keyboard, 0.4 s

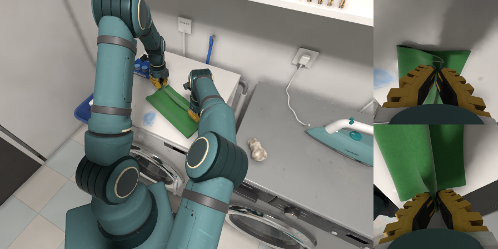R 57 614 488, 3 100 3, 73 -4 68, 2. L -118 614 679, 0 100 0, 73 0 68, 2. Camera 687, 1 81 58, 100 -1 0

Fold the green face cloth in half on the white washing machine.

R> d19 f36 w16 L> d20 f35 w16
